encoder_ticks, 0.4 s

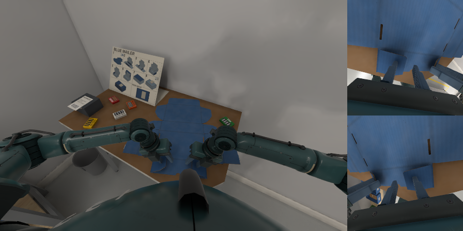R joints 52 39 -82 114 64 -66 72, 355 -48 48, 0 38 -93, -1 -93 -38, 40. L joints 49 41 -77 114 64 -68 69, 356 68 48, 0 -36 -93, 0 -93 36, 40. Torso joints 495. Base. Camera 109 8 575, 70 7 -71, 10 -99 0
2643,2490,1120,3340,2774,1299,2868,40,2607,2517,1167,3349,2774,1269,2832,40,495,0,0,2048

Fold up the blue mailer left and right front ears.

2618,2487,1110,3308,2756,1329,2844,41,2582,2516,1156,3318,2754,1301,2809,40,495,0,0,2048
